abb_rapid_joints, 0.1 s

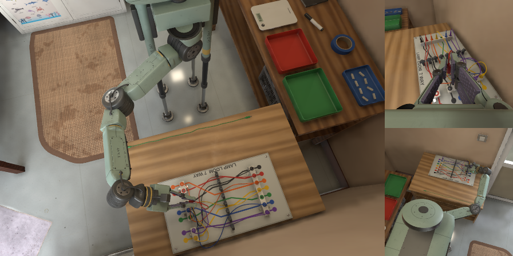R joints 66 84 -71 70 -48 80 -66, 829 -141 168, 30 81 -50, 94 -35 0, 8. Torso joints 591. Base. Camera 851 -136 1038, -31 8 -95, 26 96 0
MoveAbsJ [65.6,84.0,-71.1,69.6,-47.7,79.8,-65.7], vmax, fine, tool0;
g_MoveTo 7.5;
Set_torso [590.6];
Set_base [0.0,0.0,0.0];

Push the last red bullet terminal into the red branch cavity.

MoveAbsJ [70.9,80.6,-74.0,75.6,-48.2,78.2,-67.5], vmax, fine, tool0;
g_MoveTo 0.0;
Set_torso [589.6];
